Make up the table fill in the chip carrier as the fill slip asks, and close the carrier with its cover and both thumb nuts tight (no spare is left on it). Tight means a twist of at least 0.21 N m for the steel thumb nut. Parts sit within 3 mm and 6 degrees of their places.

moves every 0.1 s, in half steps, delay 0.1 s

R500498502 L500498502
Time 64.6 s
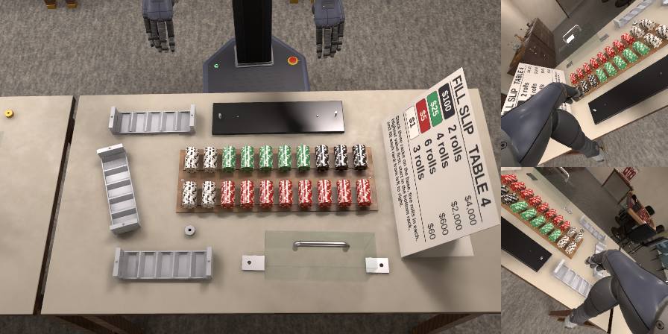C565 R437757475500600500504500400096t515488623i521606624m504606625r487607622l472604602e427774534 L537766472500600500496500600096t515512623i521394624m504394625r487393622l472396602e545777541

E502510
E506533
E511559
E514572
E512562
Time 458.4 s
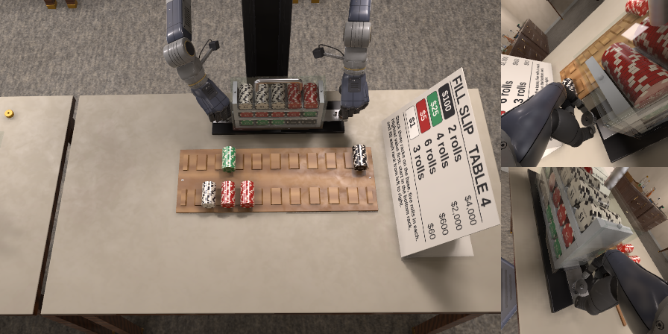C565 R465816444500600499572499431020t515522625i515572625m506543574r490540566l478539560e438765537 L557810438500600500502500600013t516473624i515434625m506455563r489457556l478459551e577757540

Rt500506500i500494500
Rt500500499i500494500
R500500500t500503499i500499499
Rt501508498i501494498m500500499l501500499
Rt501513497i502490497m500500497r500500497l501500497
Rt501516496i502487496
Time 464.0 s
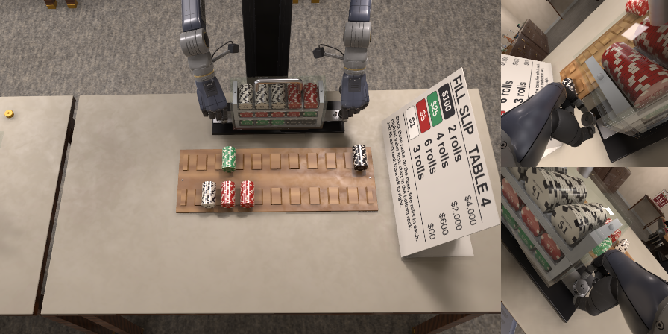C565 R465816444500600500534500406021t514521625i515571625m506543570r490541561l478540555e448760545 L557810438500600500502500600014t515473624i515434625m506455563r489457556l478459551e577757540

Rm500500502r500500502l500500502
Rm500500502l500500502
Rr500500502
Rr500500502l500500502
Rr500500502l501500502
hold
Rr500499501
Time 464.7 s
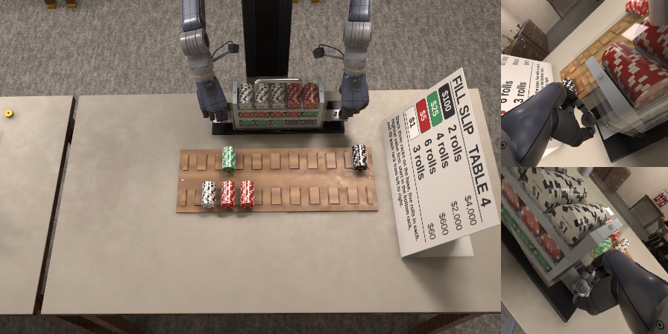C565 R465816444500600500534500406020t515522625i515572625m507543574r490541566l479539560e448760545 L557810438500600500502500600014t515473624i515434625m506455563r489457556l478459551e577757540

Rr500499501
Rt500506500i499495500
hold
Rt500506500i500495500
Rt500500499i500494500
Rt500503499i500498499
Rt501516496i502486496m500500498r500500498l500500499
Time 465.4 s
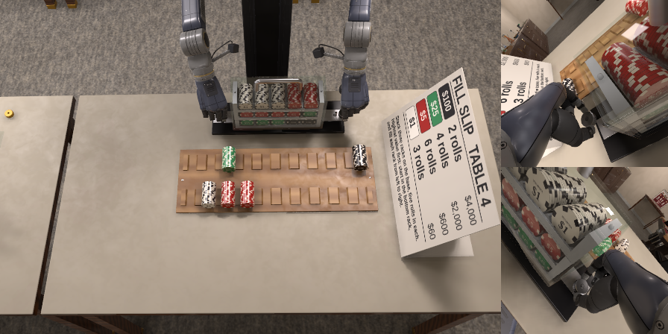C565 R465816444500600500534500406015t515525624i515567625m507543574r490540566l479539560e448760545 L557810438500600500502500600014t515473624i515434625m506455563r489457556l478459551e577757540

Rt503529490i505475490m500500497r500500497l500500497
Rt504536486i506469486
Rm500500497r500500497l501500497
Rm500500497r500500497l501501498
Rm500500497l501501498
Rt506534486m500500497r500500497l500500498
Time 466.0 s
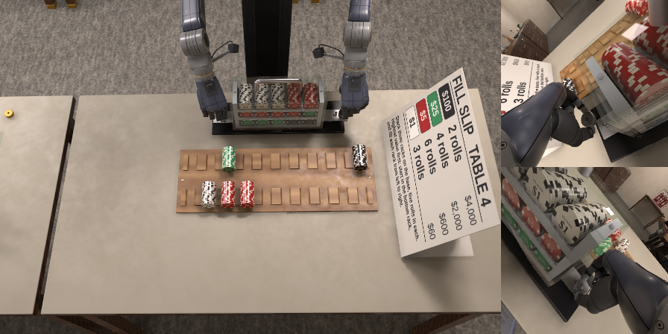C565 R465816445500600500534500406012t514527624i515565625m507544569r490540561l479540556e448760545 L557810438500600500502500600014t515473624i515434625m506455563r489457556l478459551e577757540

R498498500
Ri506470487m500500497r500501497l500500498
Lt502486496i502513496
Rm500500497r500501498l500501498
hold
hold
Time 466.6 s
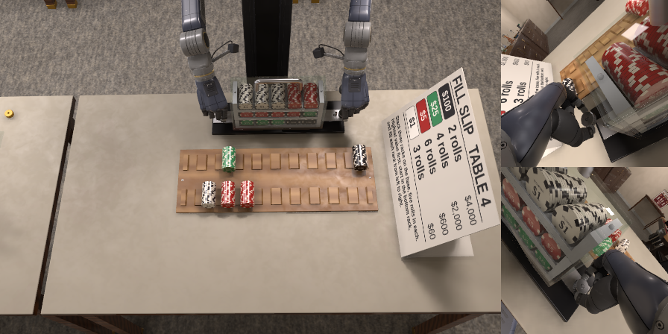C565 R465816445500600500534500406012t514527624i515565625m507544565r490541558l479540552e448760545 L557810438500600500502500600013t515473624i515434625m506455563r489457556l478459551e577757540

Rm500501498r500501499l500501499
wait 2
R498498498500504500500r499501499
R498498498500506500500
R500498500500508500500
R500498500500508500500
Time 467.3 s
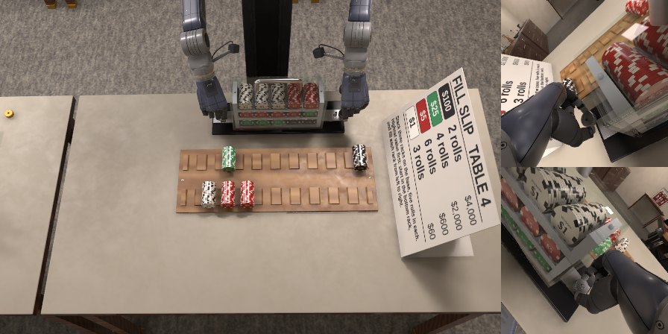C565 R465816445500600500532500405013t514527624i515565625m507545562r490542556l478541551e450760545 L557810438500600500502500600013t515473624i515434625m506455563r489457556l478459551e577757540

R498498498500508500500
R498498498500508500500
R498498500498508500500
R498498500498508500500
R498498498500508500500t507534486r500501500
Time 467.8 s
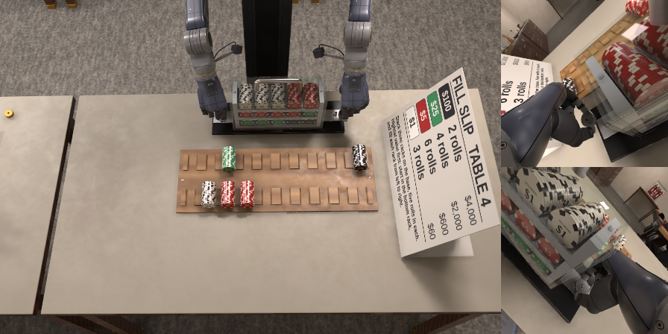C565 R466816445500600499525499403012t514528624i515565625m507545562r490542556l478541551e452758546 L557810438500600500502500600013t515473624i515434625m506455563r489457556l478459551e577757540

R496498498500508500500
R496498498500508500500
R496498498500508500500
R496498498500508500500
R496498498500508500500
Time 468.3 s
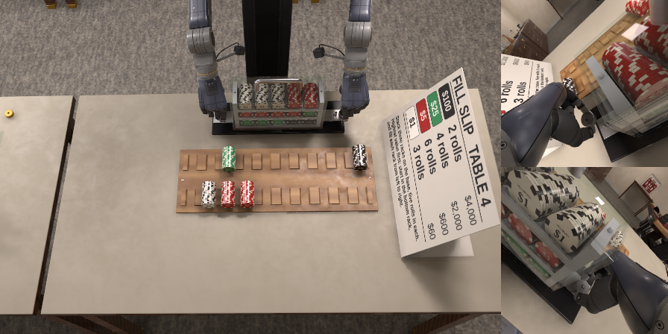C565 R466816445500600500519500402012t515528624i515565625m507545562r490543556l478541551e456758547 L557810438500600500502500600013t515473624i515434625m506455563r489457556l478459551e577757540

R494498498500508500500
R494498498498508500500
R494498498498508502500
R494498498500508502500
R494498498500508500500
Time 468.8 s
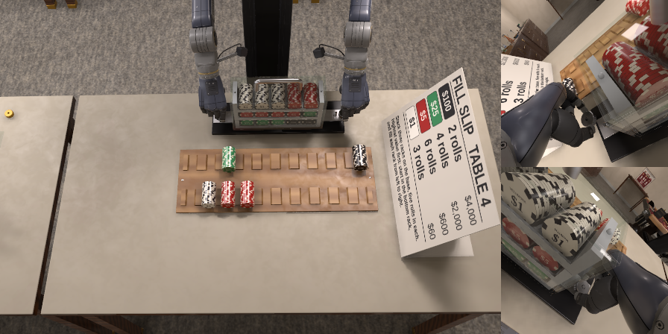C565 R466816445500600500513500401012t514528624i515565625m507545562r490543556l478541551e459757547 L557810438500600500502500600013t515473624i515434625m506455563r489457556l478459551e577757540

R492498498500508500500
R492498498500508500500
R492498498500508500500
R492498498498508502500
hold
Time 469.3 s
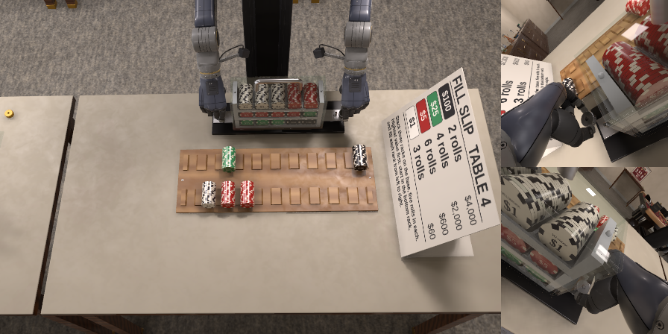C565 R466816444501600500507500400012t514528624i515565625m507545562r490543556l478541551e462756547 L557810438500600500502500600013t515473624i515434625m506455563r489457556l478459551e577757540

R492498498500504500500
R492498498500504500500
Rt509534486
R492498498500504500500
R492498498500506500500
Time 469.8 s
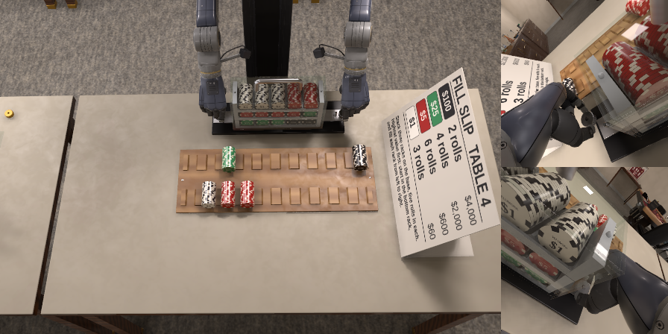C565 R466816444500600500505500400012t514528624i515564625m507545562r490543556l478541551e463756547 L557810438500600500502500600013t515473624i515434625m506455563r489457556l478459551e577757540

hold
R492498500500504502500
hold
R492498500500504500500
R492498500498506500500
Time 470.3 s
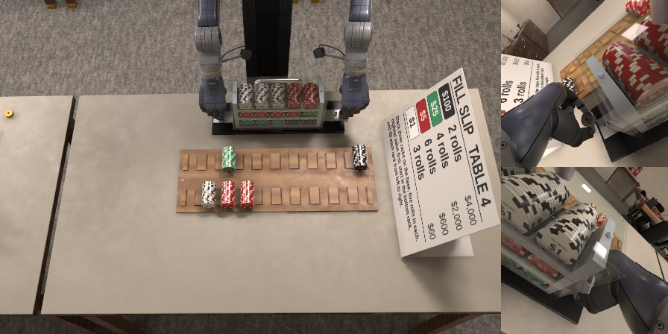C565 R466816444500600500503500400012t515528624i515564625m507545562r490543556l478541551e464756547 L557810438500600500502500600013t515473624i515434625m506455563r489457556l478459551e577757540

hold
R492498500500504502500
hold
R492498498500504500500
R492498500500506500500
